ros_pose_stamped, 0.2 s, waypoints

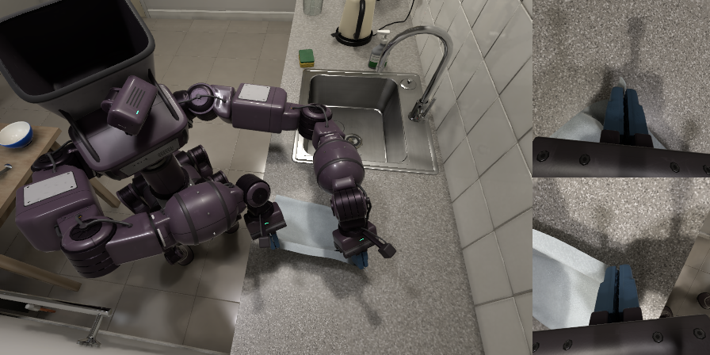R 707 148 1008, 49 -5 -87, -27 -96 -9, 2. L 884 294 1009, 55 -12 -83, -22 -98 -1, 2. Camera 937 12 1749, -46 28 -84, 59 81 -6
right_pose: {position: {x: 0.7069, y: 0.1482, z: 1.0080}, orientation: {x: -0.956, y: 0.142, z: -0.257, w: 0.010}}
right_gripper: {position: 0.0022}
left_pose: {position: {x: 0.8836, y: 0.2944, z: 1.0086}, orientation: {x: 0.950, y: -0.106, z: 0.293, w: 0.029}}
left_gripper: {position: 0.0022}

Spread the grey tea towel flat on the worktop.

right_pose: {position: {x: 0.7073, y: 0.1482, z: 1.0052}, orientation: {x: -0.956, y: 0.142, z: -0.255, w: 0.010}}
right_gripper: {position: 0.0046}
left_pose: {position: {x: 0.8848, y: 0.2937, z: 1.0066}, orientation: {x: 0.950, y: -0.106, z: 0.292, w: 0.028}}
left_gripper: {position: 0.0013}
